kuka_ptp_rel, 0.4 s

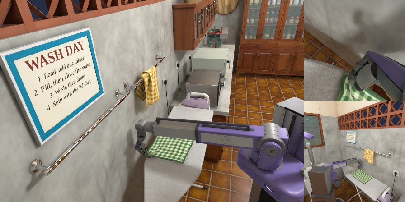R joints 48 84 246 0 -79 -3, 539 -518 892, -37 38 -85, 60 -60 -53, 0, tips 16 36 120, 22 45 118, 5 41 120, -8 29 64, -17 31 57. Torso joints 694. Camera 845 493 1879, -32 -82 -48, -91 41 -9

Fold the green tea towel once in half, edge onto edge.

PTP_REL {A1 0.18, A2 3.71, A3 -21.9, A4 0.09, A5 -3.94, A6 -0.16}
